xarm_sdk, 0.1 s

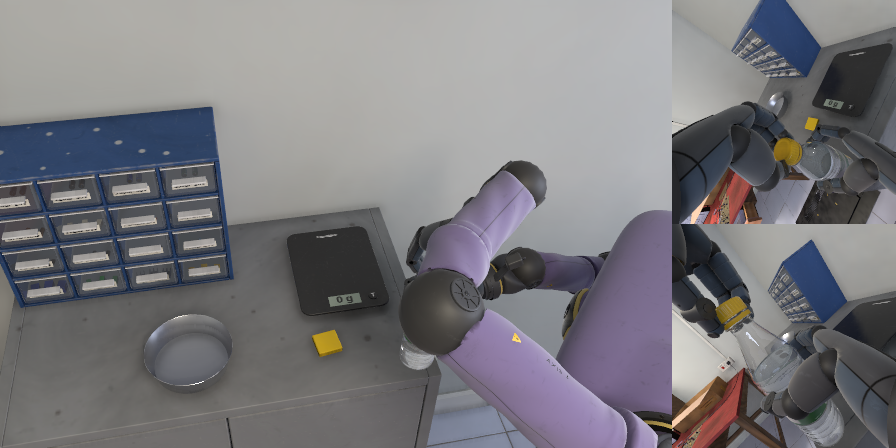R 443 63 128, 0 98 -17, 100 0 0, 51, tips 18 7 106, 26 74 106, 7 74 106. L 442 56 221, -8 17 -98, -92 -39 1, 12, tips 6 -27 102, 26 -55 106, 7 -55 106. Camera 179 756 997, 40 -62 -68, -83 -55 2
right.set_servo_cartesian([442.6, 62.8, 127.9, 178.4, -80.0, 91.6])
right.set_gripper_position(523)
right.move_thumb(17.6, 7.4, 105.7)
right.move_index(26.3, 73.8, 106.5)
right.move_middle(7.2, 73.9, 106.5)
left.set_servo_cartesian([442.0, 55.7, 220.5, 179.4, 11.0, -67.0])
left.set_gripper_position(128)
left.move_thumb(6.1, -26.5, 102.4)
left.move_index(26.3, -54.6, 105.9)
left.move_middle(7.2, -54.5, 105.9)

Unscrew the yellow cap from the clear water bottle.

right.set_servo_cartesian([443.7, 62.9, 125.6, 182.8, -79.6, 86.7])
right.set_gripper_position(373)
right.move_thumb(24.3, 58.6, 85.5)
right.move_index(26.3, 37.5, 92.5)
right.move_middle(7.2, 52.6, 101.5)
left.set_servo_cartesian([440.7, 55.2, 223.4, 179.8, 11.0, -62.9])
left.set_gripper_position(5)
left.move_thumb(28.7, -66.8, 76.2)
left.move_index(26.3, -24.8, 86.2)
left.move_middle(7.2, -37.9, 98.3)
